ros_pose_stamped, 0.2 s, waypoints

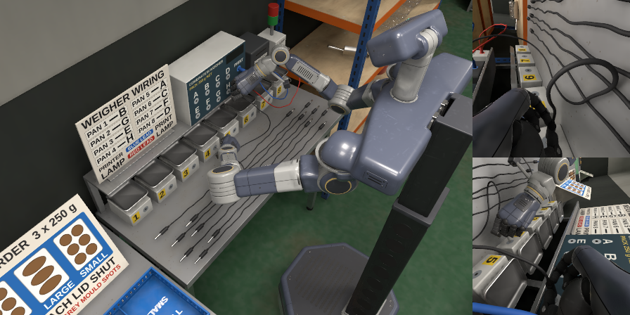R 641 -68 225, 64 4 -76, -7 100 0, 3, tips 17 33 107, 18 58 108, 6 45 63, -10 43 56, -22 42 50. L 610 61 34, 72 -3 -70, 4 100 0, 3, tips 17 -34 106, 18 -58 108, 6 -45 63, -10 -43 56, -22 -41 51. Base. Camera -145 917 1236, 42 -53 -74, -79 -62 -1
right_pose: {position: {x: 0.6406, y: -0.0677, z: 0.2247}, orientation: {x: -0.032, y: 0.939, z: 0.010, w: 0.343}}
right_gripper: {position: 0.0032}
right_thumb: {thumb_x: 0.0175, thumb_y: 0.0332, thumb_z: 0.1070}
right_index: {index_x: 0.0183, index_y: 0.0576, index_z: 0.1080}
right_middle: {middle_x: 0.0064, middle_y: 0.0453, middle_z: 0.0627}
right_ring: {ring_x: -0.0100, ring_y: 0.0427, ring_z: 0.0557}
right_little: {little_x: -0.0217, little_y: 0.0420, little_z: 0.0503}
left_pose: {position: {x: 0.6099, y: 0.0608, z: 0.0335}, orientation: {x: 0.020, y: 0.921, z: -0.008, w: 0.389}}
left_gripper: {position: 0.0028}
left_thumb: {thumb_x: 0.0174, thumb_y: -0.0338, thumb_z: 0.1064}
left_index: {index_x: 0.0182, index_y: -0.0584, index_z: 0.1080}
left_middle: {middle_x: 0.0064, middle_y: -0.0447, middle_z: 0.0627}
left_ring: {ring_x: -0.0101, ring_y: -0.0434, ring_z: 0.0556}
left_little: {little_x: -0.0219, little_y: -0.0414, little_z: 0.0508}
base: {forward: 0.0000, left: 0.0000, turn_left: 0.000}

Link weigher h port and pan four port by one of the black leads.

right_pose: {position: {x: 0.6435, y: -0.0682, z: 0.2251}, orientation: {x: -0.031, y: 0.939, z: 0.010, w: 0.344}}
right_gripper: {position: 0.0000}
right_thumb: {thumb_x: 0.0165, thumb_y: 0.0412, thumb_z: 0.1020}
right_index: {index_x: 0.0200, index_y: 0.0500, index_z: 0.1037}
right_middle: {middle_x: 0.0065, middle_y: 0.0446, middle_z: 0.0623}
right_ring: {ring_x: -0.0104, ring_y: 0.0420, ring_z: 0.0560}
right_little: {little_x: -0.0221, little_y: 0.0419, little_z: 0.0500}
left_pose: {position: {x: 0.6138, y: 0.0605, z: 0.0338}, orientation: {x: 0.020, y: 0.921, z: -0.008, w: 0.389}}
left_gripper: {position: 0.0005}
left_thumb: {thumb_x: 0.0184, thumb_y: -0.0410, thumb_z: 0.1030}
left_index: {index_x: 0.0193, index_y: -0.0515, index_z: 0.1047}
left_middle: {middle_x: 0.0065, middle_y: -0.0447, middle_z: 0.0626}
left_ring: {ring_x: -0.0103, ring_y: -0.0437, ring_z: 0.0552}
left_little: {little_x: -0.0215, little_y: -0.0414, little_z: 0.0509}
base: {forward: 0.0002, left: 0.0000, turn_left: 0.000}
